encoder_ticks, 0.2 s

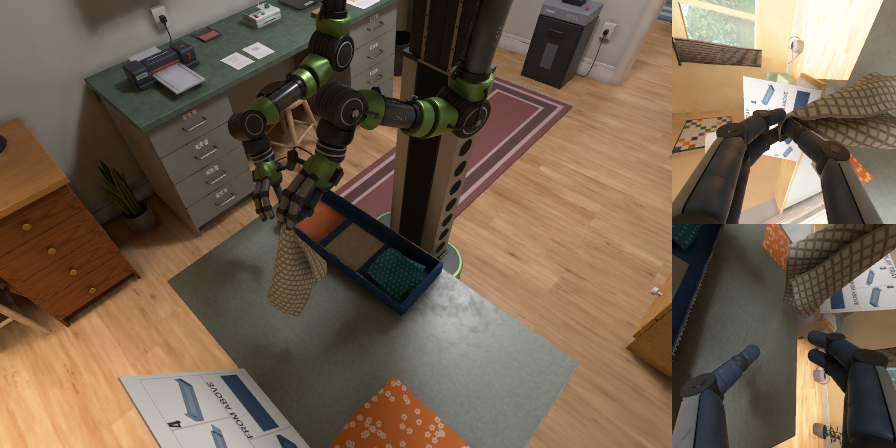R joints -11 4 85 29 -86 -32, 541 31 186, 46 74 -50, 59 16 79, 52, tips 0 -36 146, 12 34 147, -12 34 147. L joints -11 -1 121 -11 -95 19, 595 216 368, 90 18 -40, -39 -8 -92, 0, tips 0 5 147, 12 -6 148, -12 -5 148. Torso joints 840. Base. Camera 828 678 950, -38 -52 -77, -75 65 -7
1926,2094,3016,2372,1073,1679,52,0,-36,146,12,34,147,-12,34,147,1921,2036,3422,1921,965,2263,0,0,5,147,12,-6,148,-12,-5,148,840,0,0,2048

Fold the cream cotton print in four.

1926,2094,3016,2372,1072,1679,53,0,-36,146,12,35,147,-12,34,147,1921,2036,3422,1921,964,2264,0,0,-7,142,12,1,144,-12,5,144,840,0,0,2048
